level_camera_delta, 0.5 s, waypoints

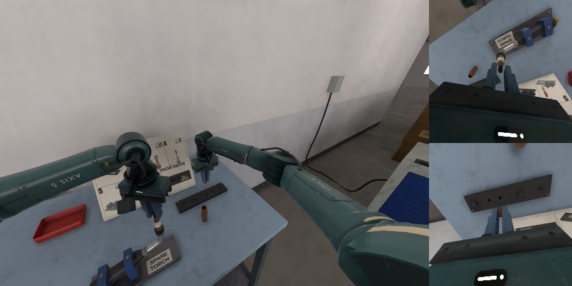R -42 464 517, 0 100 0, -86 0 -51, 8. L -169 362 265, 2 100 0, -99 2 14, 17. Base. Camera 573, 0 46 89, 100 0 0

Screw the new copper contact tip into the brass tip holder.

R500500499500501500492 L500500500501520500490 B499500500
